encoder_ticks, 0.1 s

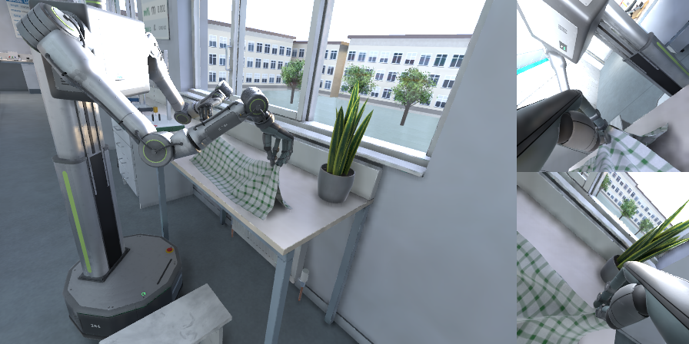R joints 42 8 86 28 -90 -28, 754 -148 1048, 7 -6 -100, 71 71 1, 0, tips 15 47 148, 26 58 149, 3 58 149, -14 57 144, -33 60 130. L joints 10 32 123 98 -105 -80, 395 231 1047, 13 -40 -91, 57 78 -26, 0, tips 18 -50 149, 25 -64 151, 3 -59 150, -15 -58 145, -33 -60 130. Torso joints 881. Camera 738 -1000 1380, -4 91 -41, 99 8 9
2521,2142,3028,2361,1023,1726,0,15,47,148,26,58,149,3,58,149,-14,57,144,-33,60,130,2165,2413,3444,3165,856,1140,0,18,-50,149,25,-64,151,3,-59,150,-15,-58,145,-33,-60,130,881

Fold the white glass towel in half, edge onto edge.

2525,2183,3080,2393,971,1745,0,24,88,126,22,35,137,5,46,142,-14,57,144,-33,60,130,2176,2391,3482,3210,880,1222,0,24,-93,126,22,-36,139,5,-47,143,-15,-58,145,-33,-60,130,881
